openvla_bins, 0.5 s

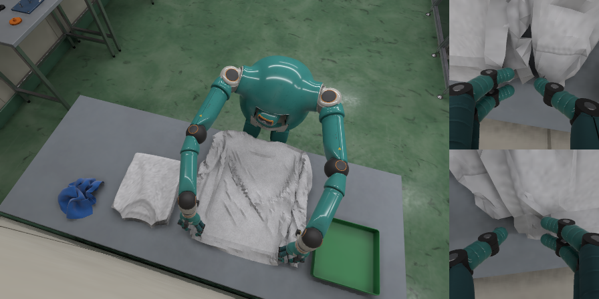R -148 367 1143, -1 72 70, 96 21 -20, 39, tips 0 -28 146, 12 27 147, -12 28 147. L 272 475 1089, -20 65 73, 95 31 -1, 22, tips 0 20 145, 12 -19 146, -12 -19 146. Base. Camera 1218, 1 -47 -88

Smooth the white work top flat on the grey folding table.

128 136 136 128 128 128 78 128 128 128 128 128 128 128 128 128 126 136 137 128 128 128 46 128 128 128 128 128 128 128 128 128 128 128 128
